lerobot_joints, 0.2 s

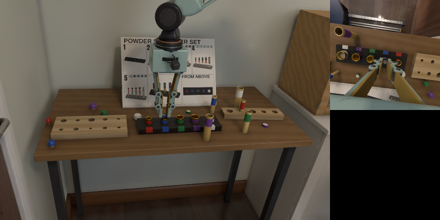R joints 24 46 82 0 52 66, 852 -359 878, 0 0 -100, 100 0 0, 17. Torso joints 20. Base. Camera 1029 509 1368, -18 -86 -48, -98 17 6
{"j1.pos": 23.6, "j2.pos": 45.9, "j3.pos": 81.8, "j4.pos": 0.1, "j5.pos": 52.3, "j6.pos": 66.3, "grip.pos": 10, "t1.pos": 20.2, "forward.pos": 0.0, "left.pos": 0.0, "turn_left.pos": 0.0}

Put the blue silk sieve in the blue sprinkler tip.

{"j1.pos": 23.6, "j2.pos": 46.1, "j3.pos": 82.1, "j4.pos": 0.1, "j5.pos": 51.9, "j6.pos": 66.3, "grip.pos": 0, "t1.pos": 20.2, "forward.pos": 0.1, "left.pos": 0.0, "turn_left.pos": 0.0}
